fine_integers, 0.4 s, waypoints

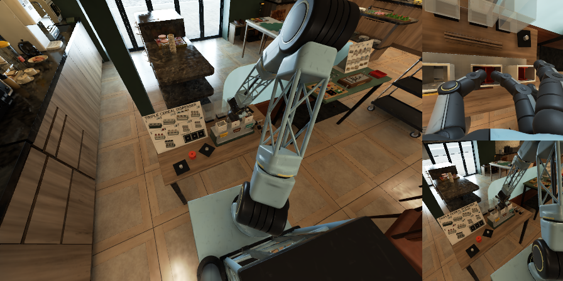R 684 -218 195, 45 -28 -85, 8 -94 35, 7, tips 0 -25 175, 30 94 177, 0 6 177, -30 94 177. Base. Camera 10 181 937, 57 -18 -80, -30 -96 0
68362,-21827,19474,27340,2202,6336,740,0,-2515,17514,3034,9389,17671,0,555,17685,-3034,9384,17696,0,0,0

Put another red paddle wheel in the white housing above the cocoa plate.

68147,-21793,21911,27327,2207,6332,3268,0,-3615,17615,3034,11973,16080,0,2049,17778,-3034,11969,16105,-2,-1,-3
